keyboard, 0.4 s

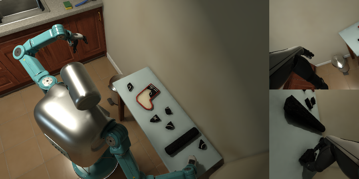R 458 1226 165, 38 91 -13, 32 0 95, 27, tips 15 17 124, 15 76 125, 6 44 67. L -329 925 897, 0 100 0, -58 0 -82, 96, tips 15 12 123, 21 -106 124, 4 -106 125. Base. Camera 2055, 5 86 52, 100 -6 0

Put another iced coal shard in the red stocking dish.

R> a3 r45 w6 x15 middle 0 1 -3
